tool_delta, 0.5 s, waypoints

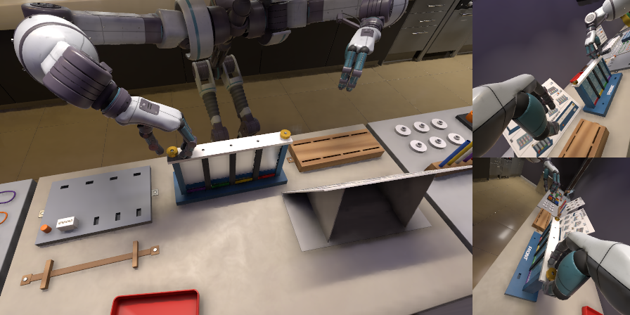R -160 470 411, 3 100 -1, 100 -3 7, 41, tips 21 27 153, 30 89 154, 6 89 155. L 349 426 651, -17 89 -42, 34 45 83, 31, tips 21 -32 153, 30 -83 155, 6 -84 155. Camera 669, 2 78 63, 100 -2 0

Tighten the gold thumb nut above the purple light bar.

R497500499499504398499t500500500i500500500m500500500 L500500500500500500500t500500500i500500500m500500500
